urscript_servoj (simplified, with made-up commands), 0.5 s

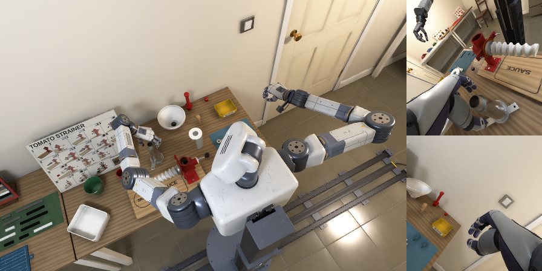R joints 80 101 -96 126 48 -21 40, 476 -397 1124, 37 8 -93, 91 19 38, 8, tips 15 35 125, 23 59 125, 6 59 125, -10 40 66, -22 39 60. L joints 57 26 -40 46 82 -103 -107, 596 254 977, 0 0 -100, 48 88 0, 71, tips 15 -4 124, 23 -89 125, 6 -89 125, -10 -40 66, -21 -39 59. Torso joints 839. Base. Camera -215 212 2270, 48 -16 -86, -43 -90 -7
right: servoj([1.3968, 1.7642, -1.6764, 2.1939, 0.8363, -0.3660, 0.6910])
right: rq_move(233)
right: set_thumb([0.015, 0.035, 0.125])
right: set_index([0.023, 0.059, 0.125])
right: set_middle([0.006, 0.059, 0.125])
right: set_ring([-0.010, 0.040, 0.066])
right: set_little([-0.022, 0.039, 0.060])
left: servoj([0.9936, 0.4520, -0.7020, 0.8066, 1.4239, -1.8061, -1.8713])
left: rq_move(67)
left: set_thumb([0.015, -0.004, 0.124])
left: set_index([0.023, -0.089, 0.125])
left: set_middle([0.006, -0.089, 0.125])
left: set_ring([-0.010, -0.040, 0.066])
left: set_little([-0.021, -0.039, 0.059])
set_torso([0.839])
set_base([0.000, 0.000, 0.0000])

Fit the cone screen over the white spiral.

right: servoj([1.3970, 1.7646, -1.6768, 2.1941, 0.8358, -0.3651, 0.6916])
right: rq_move(232)
right: set_thumb([0.016, 0.035, 0.125])
right: set_index([0.024, 0.059, 0.125])
right: set_little([-0.021, 0.039, 0.060])
left: servoj([0.9790, 0.4263, -0.7117, 0.7302, 1.4007, -1.7623, -1.9377])
left: rq_move(72)
left: set_middle([0.006, -0.088, 0.125])
set_base([0.000, 0.000, -0.0002])
